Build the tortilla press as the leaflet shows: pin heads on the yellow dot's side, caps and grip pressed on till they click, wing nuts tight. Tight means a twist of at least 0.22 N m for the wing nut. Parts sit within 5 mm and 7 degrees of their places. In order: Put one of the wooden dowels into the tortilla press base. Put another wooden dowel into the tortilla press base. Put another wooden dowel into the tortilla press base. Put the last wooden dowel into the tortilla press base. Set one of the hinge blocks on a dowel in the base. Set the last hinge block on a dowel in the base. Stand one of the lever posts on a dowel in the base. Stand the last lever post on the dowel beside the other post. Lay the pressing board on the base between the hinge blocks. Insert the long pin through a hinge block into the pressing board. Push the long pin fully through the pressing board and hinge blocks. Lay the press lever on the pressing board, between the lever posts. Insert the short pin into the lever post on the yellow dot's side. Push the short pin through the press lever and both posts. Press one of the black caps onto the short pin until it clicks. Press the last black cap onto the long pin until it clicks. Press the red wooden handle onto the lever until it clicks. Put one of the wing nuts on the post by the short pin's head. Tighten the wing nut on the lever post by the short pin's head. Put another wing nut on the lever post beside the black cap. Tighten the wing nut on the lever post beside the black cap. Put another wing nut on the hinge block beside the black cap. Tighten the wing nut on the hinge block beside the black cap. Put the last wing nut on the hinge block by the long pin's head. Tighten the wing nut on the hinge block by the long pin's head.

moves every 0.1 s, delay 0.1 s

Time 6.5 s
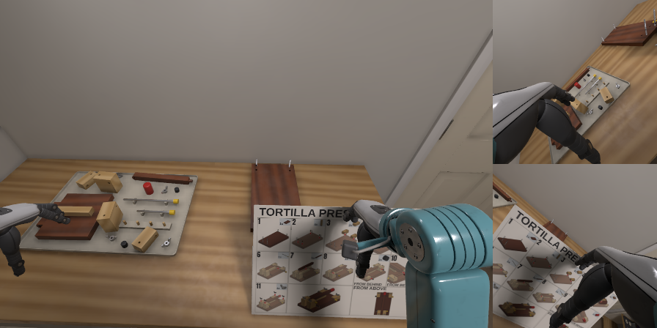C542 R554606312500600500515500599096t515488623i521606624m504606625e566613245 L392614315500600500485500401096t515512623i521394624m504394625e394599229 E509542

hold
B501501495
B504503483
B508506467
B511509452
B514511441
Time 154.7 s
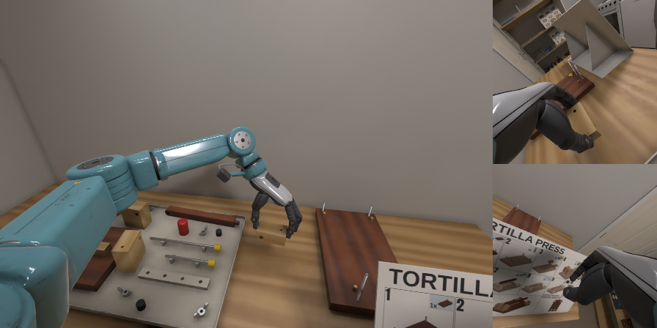C528 R594553264500600500563500578007t515531624i515563625m507544574e621544200 L518600360495599484402499521065t515493624i524413625m506413625e437557339 E540528

L541494531502457499500
L542495531502457500500e526489504
L541496532502456500500
L541496533502456500500
L540498533502457500500
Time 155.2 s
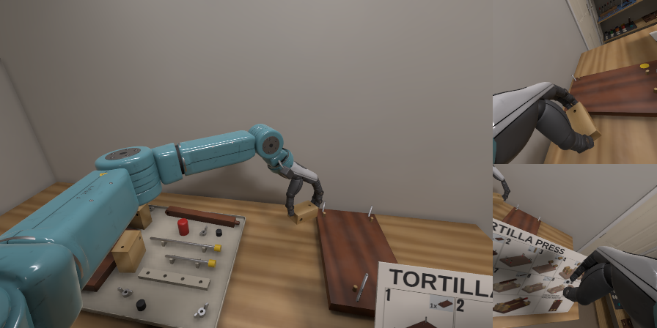C528 R594553264500600500563500578007t515531624i515563625m507544574e621544200 L540597377507599485416498445065t515493624i524413625m506413625e450553341 E540528

L539500532502458500500
L534503528502462500500t501479498i500510500m499511499
L528507524502467500500
L518512516502477501500
L508515508502487501500
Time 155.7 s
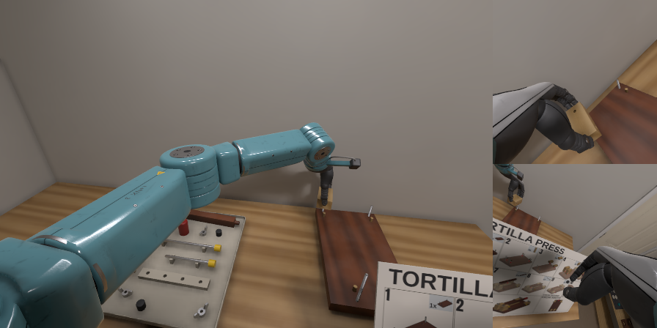C528 R594553264500600500563500578007t515531624i515563625m507544574e621544200 L558598392515599494471498404065t515493624i524413625m506413625e479551337 E540528

L502512503501494501500
L500505501501498500500
hold
L500500500
hold
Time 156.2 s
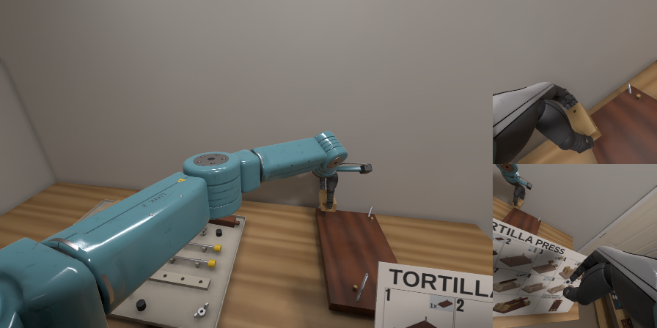C528 R594553264500600500563500578007t515531624i515563625m507544574e621544200 L561602394515599497483499401065t515493624i524413625m506413625e486553333 E540528

hold
L500500501
L500501501
L500503501
L500504500
L500505500
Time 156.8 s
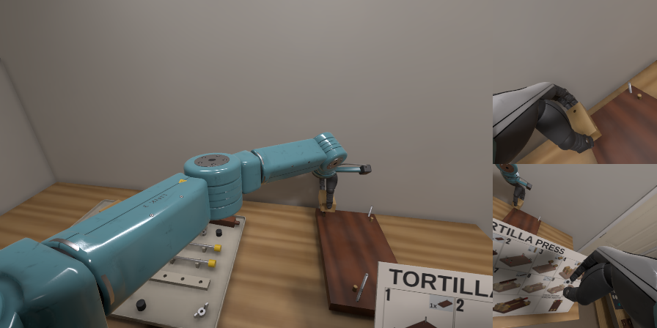C528 R594553264500600500563500578007t515531624i515563625m507544574e621544200 L560603395515599497483499401065t515493624i524413625m506413625e486553333 E540528

L500505500
L500505500
L500503500
hold
hold
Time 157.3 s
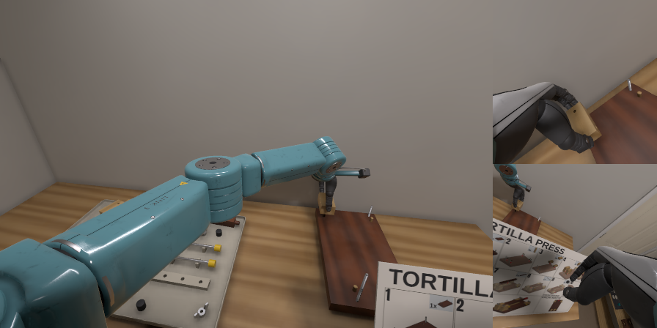C528 R594553264500600500563500578007t515531624i515563625m507544574e621544200 L560606395515599497483499401065t515493624i524413625m506413625e487554333 E540528

L500506500
L500512500
L500513500
L500510500
L500509500
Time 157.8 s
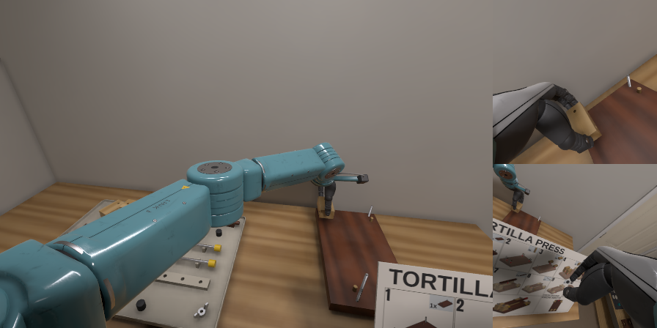C528 R594553264500600500563500578007t515531624i515563625m507544574e621544200 L560610395515599497483499401065t515493624i524413625m506413625e487556332 E540528

L500509500
L500508500
L500506500
L500504500
hold
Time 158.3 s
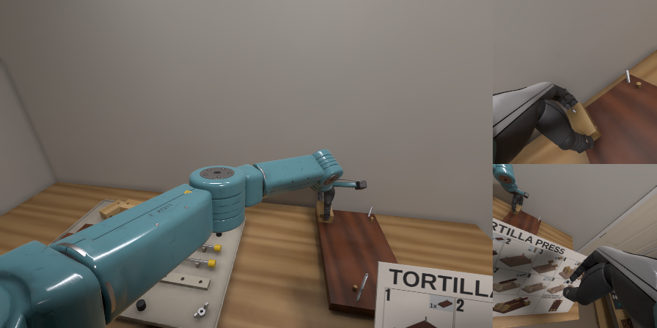C528 R594553264500600500563500578007t515531624i515563625m507544574e621544200 L560614395515599497483499401065t515493624i524413625m506413625e488558332 E540528

hold
Lt500489499i500505500m500505499
Lt500501500i500501500m500501500
Li500499500m500499500
Lt500501500i500498500m500498500
Lt500501500i500497500m500498500
Lt500502500i500497500m500497500
Lt500505500i500496500m500495500
Lt500504500m500496500
Lm500498500
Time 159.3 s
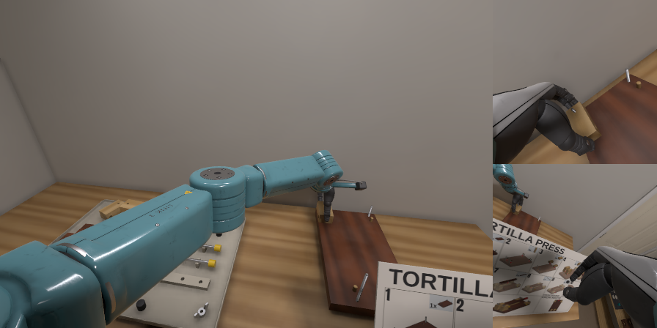C528 R594553264500600500563500578007t515531624i515563625m507544574e621544200 L560614395515599497483499401074t515497624i524408625m506409625e488558332 E540528

hold
L500495500
L500485500e497489503
L498476497
L496472491
L492480480
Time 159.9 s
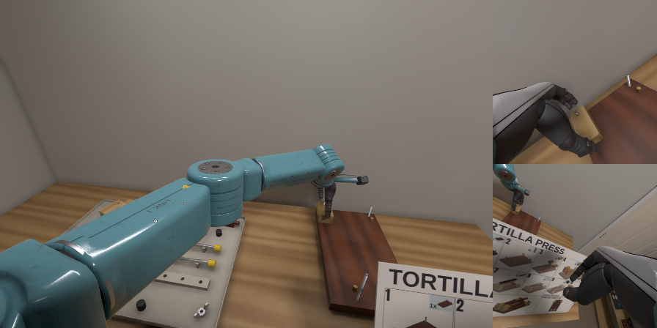C528 R594553264500600500563500578007t515531624i515563625m507544574e621544200 L560609394515599497483500401078t515500624i524407625m506407625e486555333 E540528

L488493468
L485505462
L486509464e474502508
L490507474
hold
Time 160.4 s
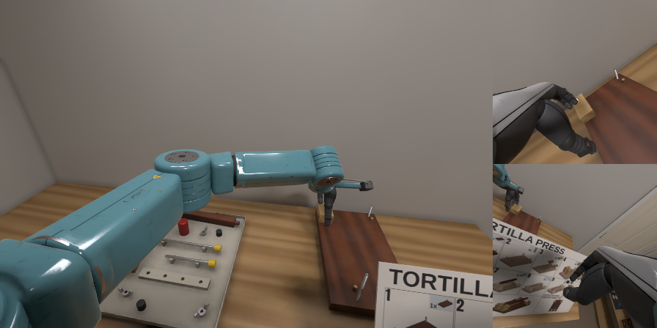C528 R594553264500600500563500578007t515531624i515563625m507544574e621544200 L555605379515599498483500401078t515500624i524407625m506407625e471554339 E540528

L499501497
hold
hold
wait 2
B498503503
B491513511
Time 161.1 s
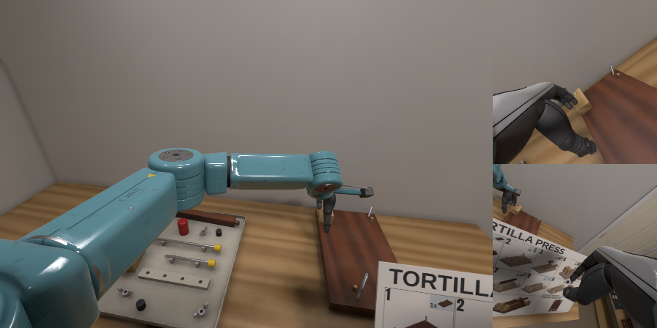C528 R594553264500600500563500578007t515531624i515563625m507544574e621544200 L553606376515599497483499401078t515500624i524407625m506407625e470553339 E540528

B482526521
B474537529
B471542532
L499500500 B472540531
B478532525
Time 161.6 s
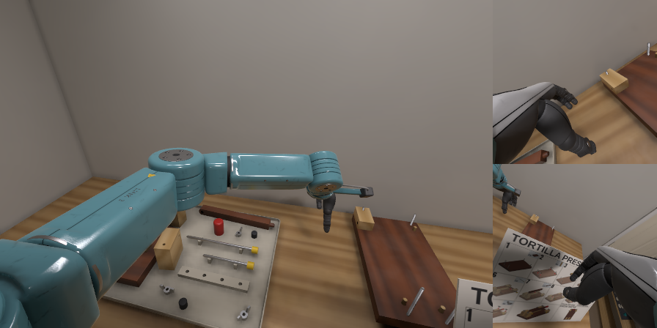C528 R594552264500600500563500578007t515531624i515563625m507544574e622544200 L553606376515599497483499401078t515500624i524407625m506407625e470553339 E540528

B487519515
B495509507
B498512509
B496526518
B491541527
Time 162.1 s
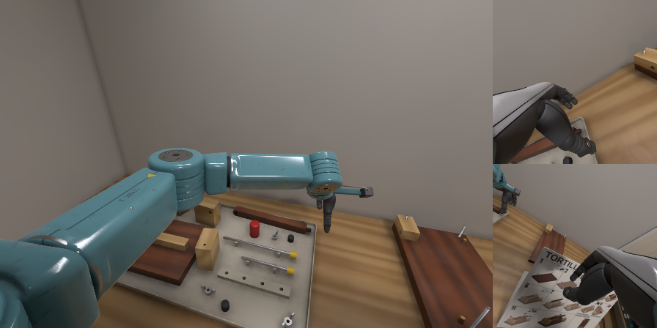C528 R594553264500600500563500578007t515531624i515563625m507544574e620544201 L553606376515599497483499401078t515500624i524407625m506407625e468554340 E540528

B489550533
B489550533
B491542527
B493528518
B497511508
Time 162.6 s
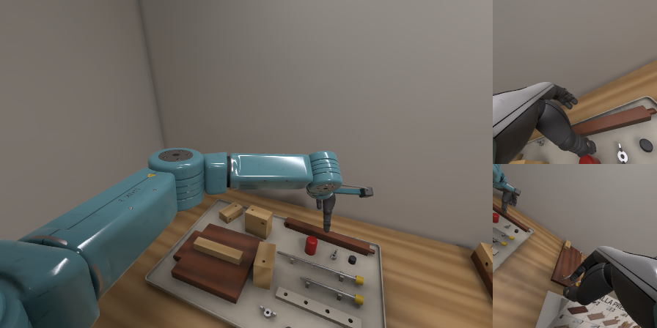C528 R594552263500600500563500578007t515531624i515563625m507544574e622543200 L554606376515599497483499401078t515500624i524407625m506407625e470553339 E540528

hold
hold
hold
hold
hold
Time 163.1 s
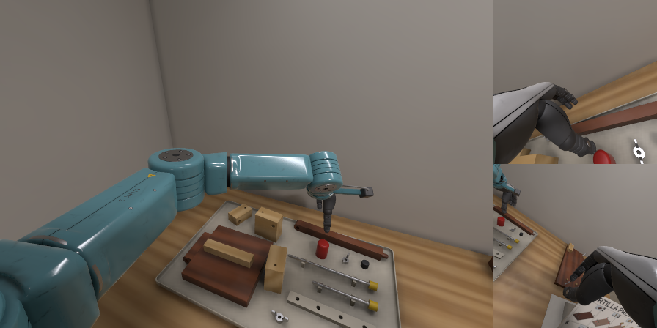C528 R594553264500600500563500578007t515531624i515563625m507544574e621543200 L553606376515599497483499401078t515500624i524407625m506407625e469553339 E540528

hold
hold
hold
E498500
E481500
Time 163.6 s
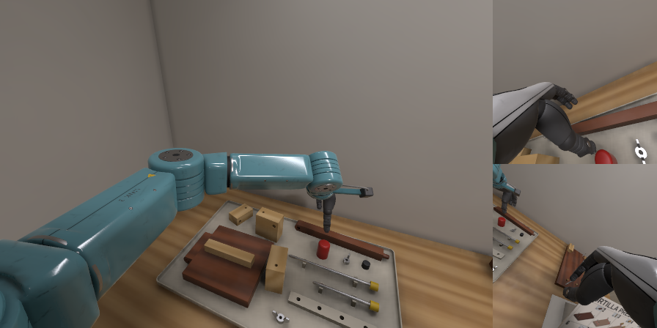C528 R594553264500600500563500578007t515531624i515563625m507544574e621544200 L553606376515599497483499401078t515500624i524407625m506407625e470553339 E540528

E451499
E418499
E394498
E388498
E401498
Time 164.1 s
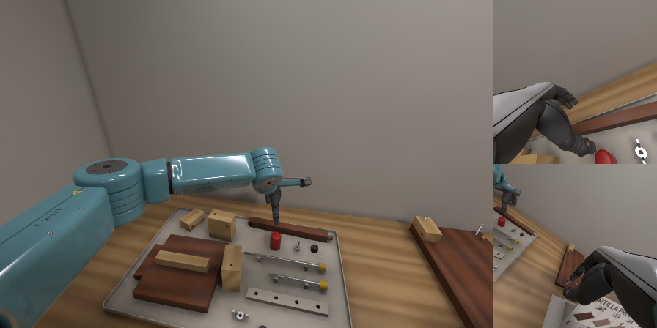C528 R580553289500600500538500592007t515531624i515563625m507544574e624544236 L509606385515599501512499401078t515500624i524407625m506407625e439554326 E523528

E432499
hold
hold
hold
hold
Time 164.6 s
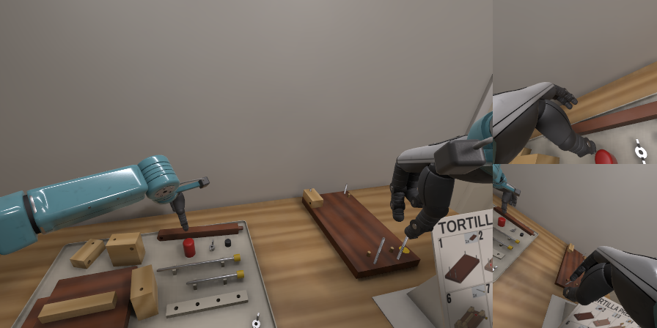C528 R554553313500600500503500600007t515531624i515563625m507544574e614544279 L454606378514599507546499411078t515500624i524407625m506407625e409554298 E502527

hold
hold
L491499505499509503500t500498500i500502500m500501500
L481497510498519505500t500492500i500508500m500507500
L469493512498528508500t500493500i500506500m500511500
L461490509498534510500t500495500i500506500m500505500
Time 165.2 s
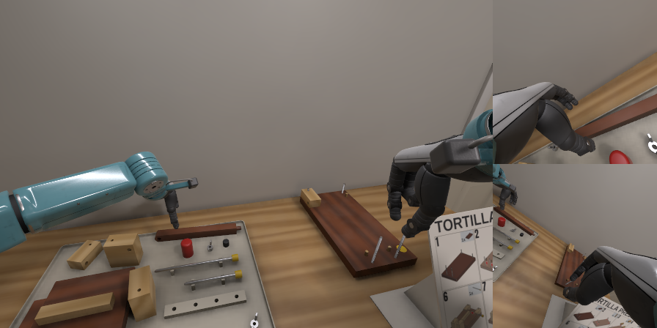C528 R553553313500600500503500600007t515531624i515563625m507544574e614544279 L448605380510600502530499405069t515495624i524412625m506411625e407553297 E502527

L455487503499538512500t500495500i500505500m500504500
L452486497501541512500t500497500i500502500m500501500
L452486490503542512500t500491500i499504500m500505499
L452488484505542512500t500499500i500501500m500501500e470496478
L454490479507542512500t500492500i500505500m500504500
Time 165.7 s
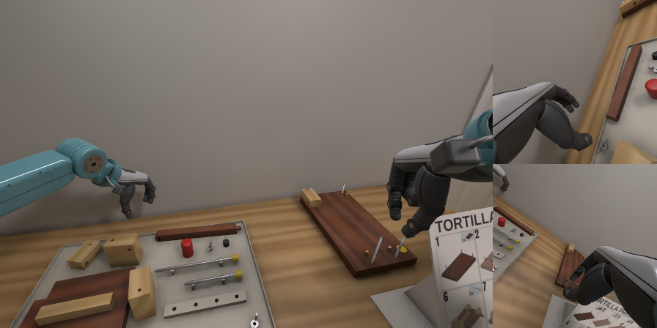C528 R553553313500600500503500600007t515531624i515563625m507544574e614544279 L423599379490599504461500408054t515487624i524418625m506418625e394551289 E502527

L455493474508542511500t500502500i500499500m500499500
L456499469509542509500i500499500m500499500
L458505465510542507500
L463514463511542506500
L469523465511541505500
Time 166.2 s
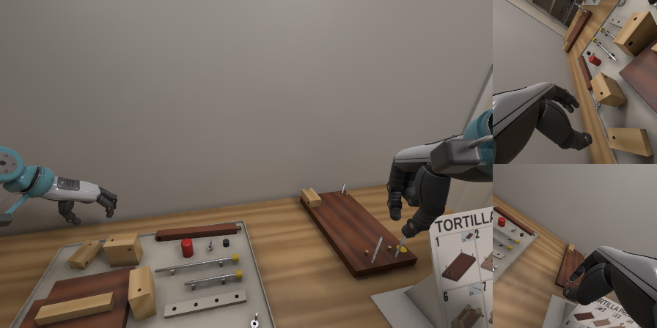C528 R553553313500600500503500600007t515531624i515563625m507544574e614544279 L400597365487594532409501459055t515488624i524418625m506418625e379553274 E502527

L478530472510537503500
L486533481509531501500
L494531490506522500500e506511506
L498526496503514500500
L499515499
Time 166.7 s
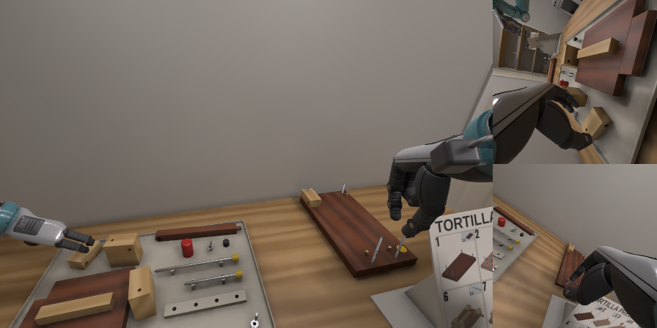C528 R553553313500600500503500600007t515531624i515563625m507544574e614544279 L393611355506587549401500512055t515488624i524418625m506418625e377559268 E502527

L500506499500502500500
hold
hold
hold
L501506503
L502511506
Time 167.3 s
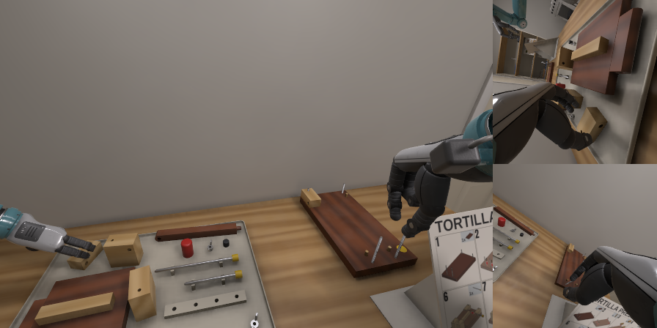C528 R553553313500600500503500600007t515531624i515563625m507544574e614544279 L392614355508587550401500515055t515488624i524418625m506418625e378561270 E502527

L502513507
L501512507
L501511506
L501510506
L501508505
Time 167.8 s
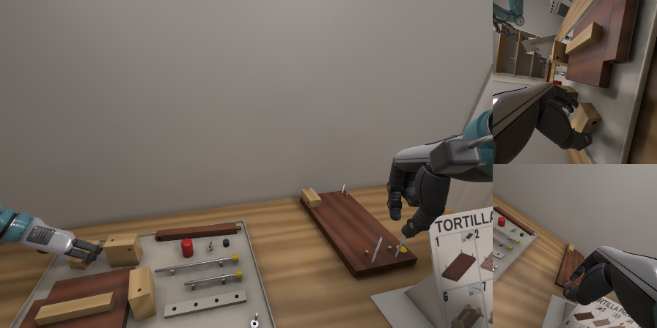C528 R553553313500600500503500600007t515531624i515563625m507544574e614544279 L393620358508587549401500515055t515488624i524418625m506418625e382564275 E502527

L501505503t500497500i500503500m500502500
L499502501t500495500i500505500m500505500
Lt500495500i500505500
Lt500496500i500505500m500505500
Lt500496500i500505500m500505500
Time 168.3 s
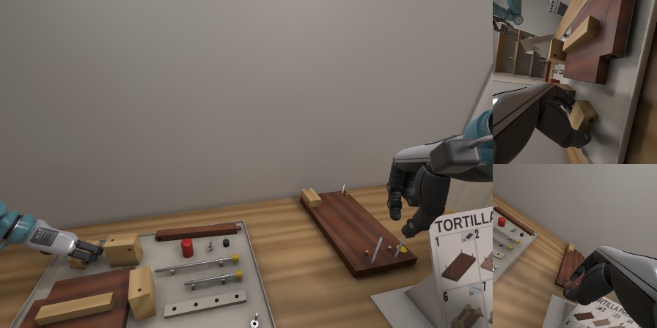C528 R553553313500600500503500600007t515531624i515563625m507544574e614544279 L393622359508587549401500515046t515484624i524423625m506422625e384565277 E502527

Lt500496500i500505500m500504500
Lt500496500i500505500m500504500
Lt500496500i500505500m500504500
Lt500501500i500499500m500504500
Lt500496500i500502500m500501500
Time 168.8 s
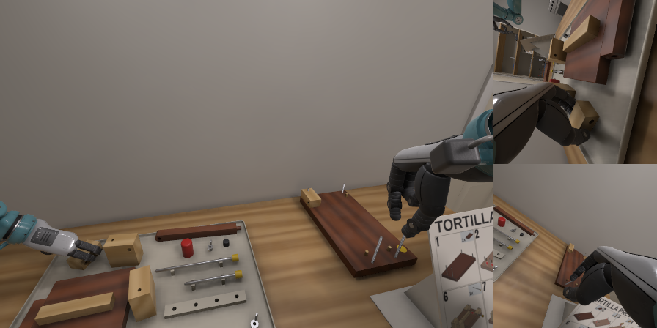C528 R553553313500600500503500600007t515531624i515563625m507544574e614544279 L393622359508587549401500515037t515481625i524429626m506428625e384565277 E502527

Lt501488498i499505499m500503499
L500496500t501480496i499509498m500506498
L500491500t501480495i499510498m500508497
L500483500t501480495i499512497m500510497
L500477500
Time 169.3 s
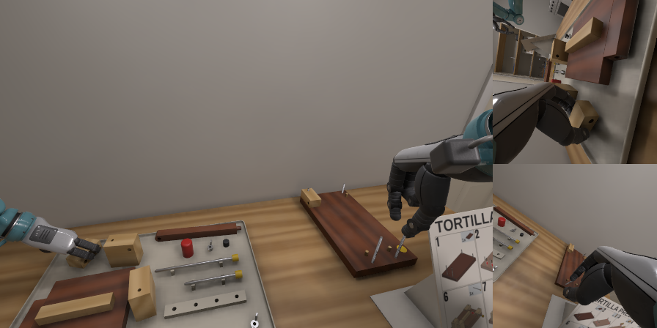C528 R553553313500600500503500600007t515531624i515563625m507544574e614544279 L393620359508587549401500515035t515478624i524429625m506429625e384564276 E502527

L500474500
L501473500
L500466500
L500460500e495482497
L500459500e496481498
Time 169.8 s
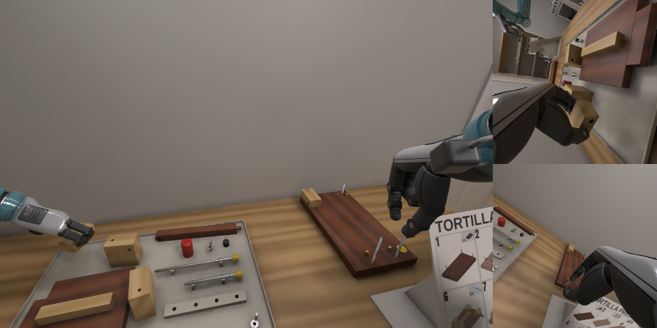C528 R553553313500600500503500600007t515531624i515563625m507544574e614544279 L393604359508587550401500515035t515479624i524429625m507429625e381559274 E502527

L500464500
L500478500
hold
hold
hold
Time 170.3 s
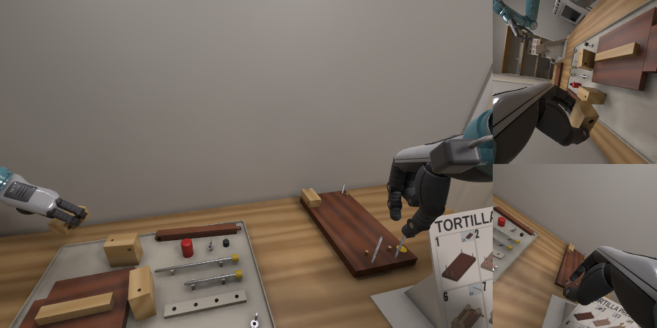C528 R553553313500600500503500600007t515531624i515563625m507544574e614544279 L393592359508587549401500515035t515479624i524429625m507429625e380553274 E502527

hold
hold
L501500500
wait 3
Lt502480495 B501496498
B503486494
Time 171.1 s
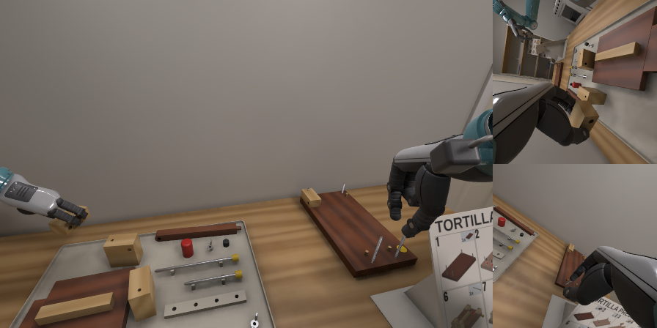C528 R553553313500600500503500600007t515531624i515563625m507544574e614544279 L394592359508587549401500515035t515479624i524429625m507429625e380553274 E502527

B506472489
B508459483
L504499501500500501500 B510449479
B511444477
B512443476
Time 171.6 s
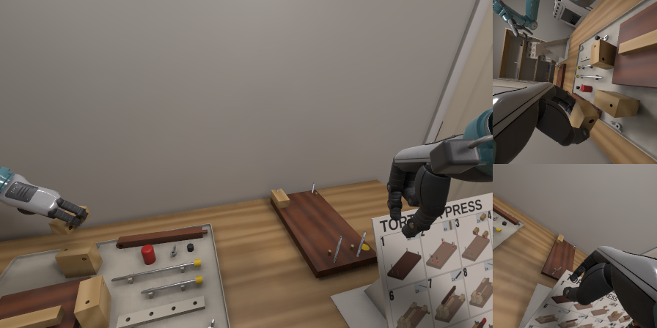C528 R553553313500600500503500600007t515531624i515563625m507544574e610544280 L394592359508587549401500515035t515479624i524429625m507429625e376553273 E502527

B511447478
B509455481
L498500499 B506467486
B504481492
B503492496
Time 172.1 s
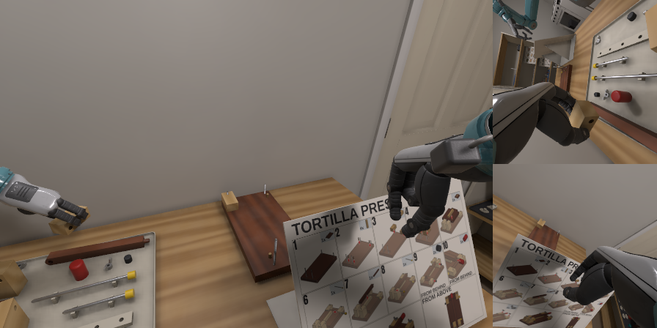C528 R553553313499600500503500600007t515531624i515563625m507544574e611544279 L393592359507587549401499515035t515479624i524429625m507429625e378553274 E502527

B506491495
B512480490
B520466484
B526456479
B529450476
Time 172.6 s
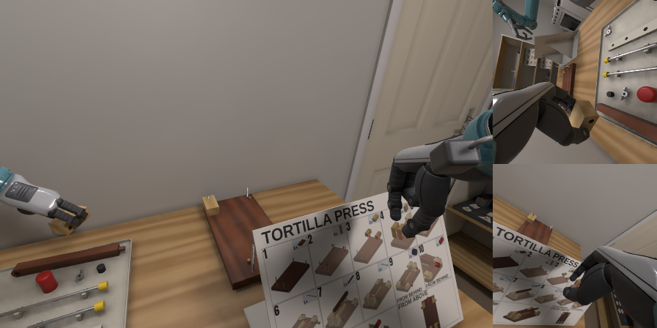C528 R553553313500600500503500600007t515531624i515563625m507544574e611544279 L394592359508586550401500515035t515479624i524429625m507429625e377553272 E502527

B529449476
B528452477
B524459480
B519468485
B512480491
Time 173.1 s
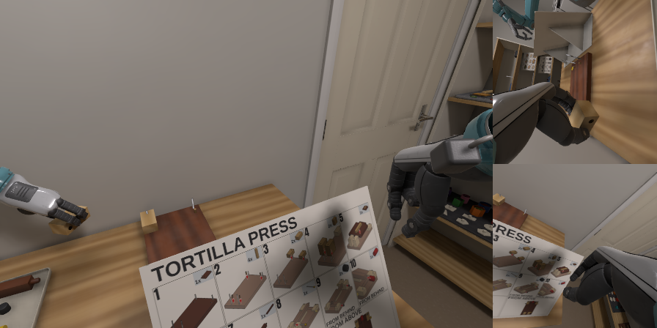C528 R553553313500600500503500600007t515531624i515563625m507544574e611544278 L393592359507587549401500515035t515479624i524429625m507429625e377553272 E502527

hold
Lt503480495m499510497
hold
hold
hold
